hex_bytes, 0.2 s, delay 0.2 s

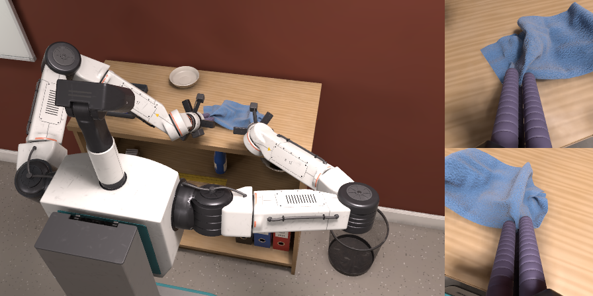R 38 1315 1237, -5 61 79, 62 -60 50, 8. L -126 1312 1286, 39 61 69, 91 -14 -39, 9. Camera 1731, -4 75 66, 100 6 0

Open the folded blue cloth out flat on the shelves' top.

800800800800800800F6C800800800800800800F5B
